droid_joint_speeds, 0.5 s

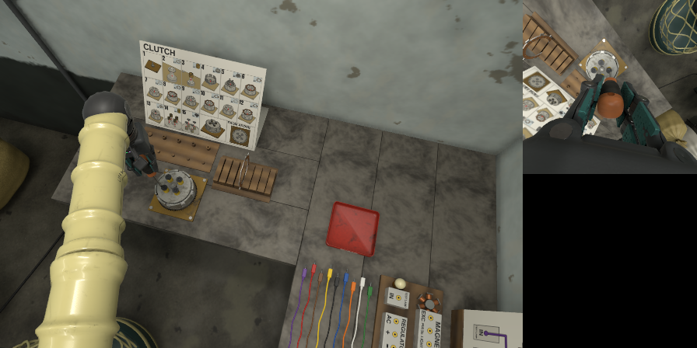R joints 145 24 38 91 -39 -74 -4, 764 -143 282, 1 1 -100, -65 76 0, 31. Torso joints 480. Base. Camera 543 -581 1071, 37 17 -91, 41 -91 0

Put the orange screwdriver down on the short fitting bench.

[-0.21, 0.05, 0.45, -0.10, -0.25, -0.28, -1.58, 1.00, 0.000, 0.000, 0.000, 0.000]
